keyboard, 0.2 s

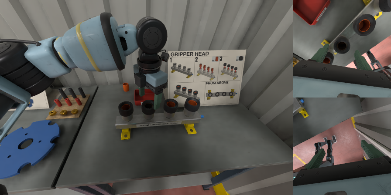R 419 130 74, 0 100 0, 99 0 -12, 110. L 8 262 288, 0 100 0, 60 0 -80, 78. Base. Head 7 41. Camera 441, 0 66 75, 100 0 0

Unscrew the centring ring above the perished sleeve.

L> f9 x4
